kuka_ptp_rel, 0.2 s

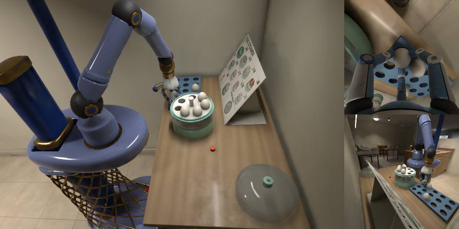R joints -42 39 18 114 -23 31 -27, 288 355 52, 0 0 -100, -24 97 0, 37, tips 0 -26 146, 23 13 147, -23 13 147. Torso joints 565. Base. Camera 518 -543 780, -20 72 -67, 98 15 -13

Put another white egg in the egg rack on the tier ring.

PTP_REL {A1 1.21, A2 -2.51, A3 1.52, A4 0.04, A5 1.25, A6 2.56, A7 -1.06}
GRIP(22.1)
